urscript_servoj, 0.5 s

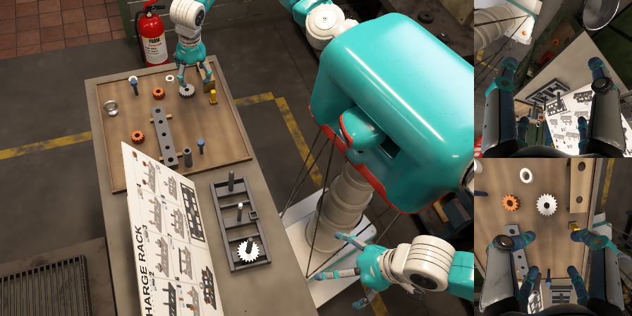R joints 65 104 -66 119 -77 80 93, 351 -457 159, 0 0 -100, -45 89 0, 73, tips 0 -43 123, 43 0 123, 0 43 123, -44 0 123. L joints 123 88 -119 137 -74 44 134, 350 230 189, 18 -36 -92, 33 90 -28, 126, tips 0 73 123, 73 0 123, 0 -73 123, -73 0 123. Torso joints 455. Camera 699 290 1005, -31 -43 -85, -85 53 3
servoj([1.1360, 1.8142, -1.1500, 2.0696, -1.3497, 1.3943, 1.6310]) # right
rq_move(107) # right
set_thumb([0.000, -0.043, 0.123]) # right
set_index([0.043, 0.000, 0.123]) # right
set_middle([0.000, 0.043, 0.123]) # right
set_ring([-0.044, 0.000, 0.123]) # right
servoj([2.1381, 1.5392, -2.0829, 2.3998, -1.2982, 0.7730, 2.3351]) # left
rq_move(0) # left
set_thumb([0.000, 0.073, 0.123]) # left
set_index([0.073, 0.000, 0.123]) # left
set_middle([0.000, -0.073, 0.123]) # left
set_ring([-0.073, 0.000, 0.123]) # left
set_torso([0.455])

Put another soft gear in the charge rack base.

servoj([0.9954, 1.8742, -1.2268, 1.9394, -1.3672, 1.2325, 1.3986]) # right
rq_move(106) # right
set_middle([0.000, 0.044, 0.123]) # right
